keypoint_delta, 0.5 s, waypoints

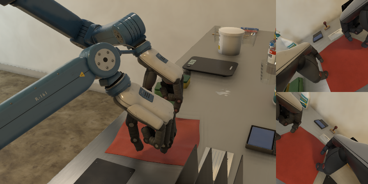R 35 497 683, 0 100 5, 99 1 -15, 25, tips 21 34 177, 21 99 178, 9 62 106, -14 57 94, -30 56 85. L 78 495 874, -1 100 -6, -95 1 33, 26, tips 21 -33 177, 22 -99 178, 9 -62 106, -14 -57 94, -30 -55 85. Camera 530, 0 44 90, 100 1 0

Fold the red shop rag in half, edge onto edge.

R499516500506501499497501500t500500500i499500500m500500501r500500500l500500500 L500516499504500499496500502t500500500i500500500m499500500r499500500l501500500
